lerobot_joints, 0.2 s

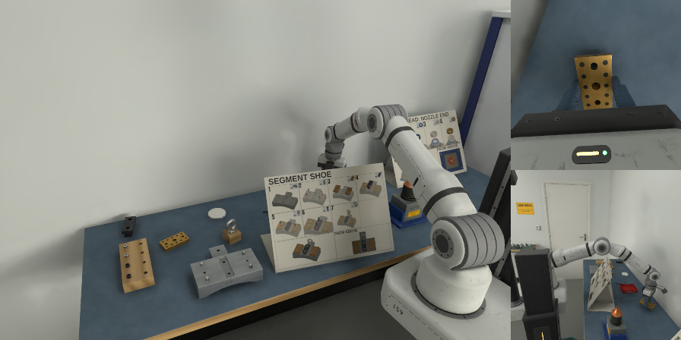R joints 107 64 60 0 56 40, -146 -675 45, 0 0 -100, -54 84 0, 50. Torso joints 588. Base. Camera 765 304 806, -43 -77 -47, -87 49 0
{"j1.pos": 107.0, "j2.pos": 63.7, "j3.pos": 59.9, "j4.pos": -0.1, "j5.pos": 56.3, "j6.pos": 40.1, "grip.pos": 45, "t1.pos": 587.7, "forward.pos": 0.0, "left.pos": 0.0, "turn_left.pos": 0.0}

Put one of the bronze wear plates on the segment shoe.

{"j1.pos": 106.5, "j2.pos": 62.5, "j3.pos": 61.2, "j4.pos": -0.2, "j5.pos": 56.1, "j6.pos": 40.6, "grip.pos": 36, "t1.pos": 587.9, "forward.pos": 0.2, "left.pos": 0.0, "turn_left.pos": 0.0}
